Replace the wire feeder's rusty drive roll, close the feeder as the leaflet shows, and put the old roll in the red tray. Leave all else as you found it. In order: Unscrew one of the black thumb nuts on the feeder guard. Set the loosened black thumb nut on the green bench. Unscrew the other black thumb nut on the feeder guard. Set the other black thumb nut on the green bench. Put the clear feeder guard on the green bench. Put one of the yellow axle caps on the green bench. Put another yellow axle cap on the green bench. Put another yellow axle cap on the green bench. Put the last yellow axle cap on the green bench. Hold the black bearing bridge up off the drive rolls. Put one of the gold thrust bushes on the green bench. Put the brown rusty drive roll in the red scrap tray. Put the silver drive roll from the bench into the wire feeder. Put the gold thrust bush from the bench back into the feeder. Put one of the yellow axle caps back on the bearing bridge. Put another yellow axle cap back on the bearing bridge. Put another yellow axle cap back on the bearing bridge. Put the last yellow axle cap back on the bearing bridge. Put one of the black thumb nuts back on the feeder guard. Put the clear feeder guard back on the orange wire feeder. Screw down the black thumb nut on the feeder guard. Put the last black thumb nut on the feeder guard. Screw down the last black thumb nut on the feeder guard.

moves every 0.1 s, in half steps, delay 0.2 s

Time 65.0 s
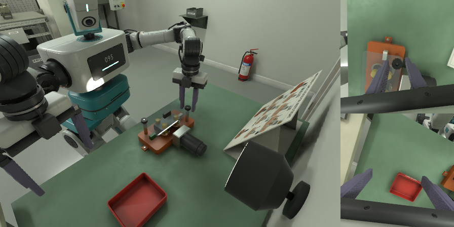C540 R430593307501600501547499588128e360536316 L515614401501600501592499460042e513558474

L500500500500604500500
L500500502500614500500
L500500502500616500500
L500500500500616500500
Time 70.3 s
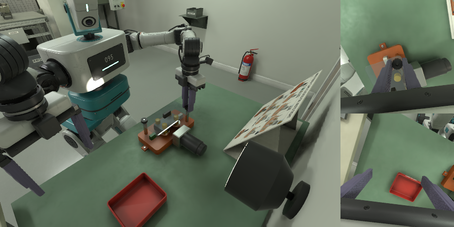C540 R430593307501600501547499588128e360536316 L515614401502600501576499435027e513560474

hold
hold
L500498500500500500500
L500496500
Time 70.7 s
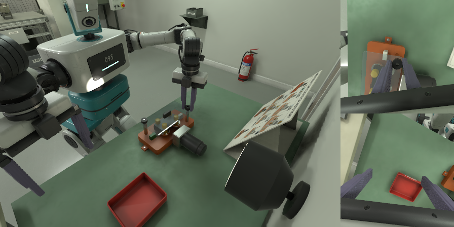C540 R430593307501600501547499588128e360536316 L515614401501600501592499461027e513560473

hold
hold
L500500500500500500515
hold
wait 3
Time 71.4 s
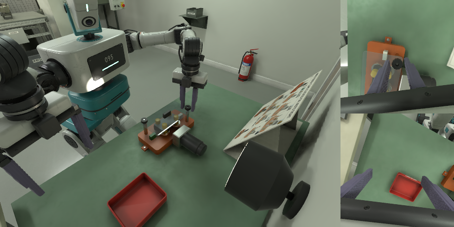C540 R430593307501600501547499588128e360536316 L515614401501600501592499461042e513560473

hold
L500500500500518500500
L500500500500564500500
L500500500500602500500
L500500500500614500500
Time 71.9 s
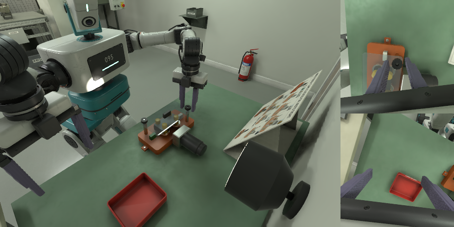C540 R430593307501600501547499588128e360536316 L515614401502600501581499441042e513560473

L500500500500616500500
L500500500500618500500
L500500500500618500500
L500500500500616498500
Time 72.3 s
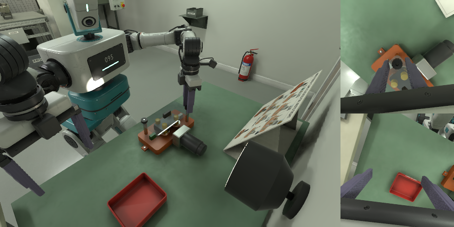C540 R430593307501600501547499588128e360536316 L517614401502600500505500400042e513562473

L500500500500616498500
L500500500500616500500
L502500500500616500500
L502500500500616500500
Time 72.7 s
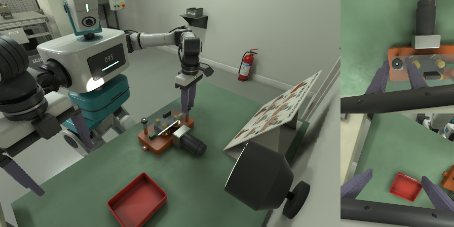C540 R430593307501600501547499588128e360536316 L518614399501600498425500434042e513563473

L500500500500616500500
L498502500500616500500
L498502500500598500500
L500500500500552500500
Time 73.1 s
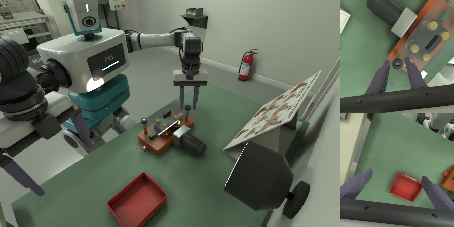C540 R430593307501600501547499588128e360536316 L517614397499600498401500517042e513565473

hold
hold
L500500500500500500500
hold
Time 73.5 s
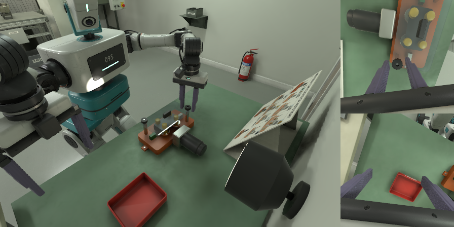C540 R430593307501600501547499588128e360536316 L517614397499600498408500539042e513565473

hold
L500500500500500500497
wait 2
L500500500500500500497
hold
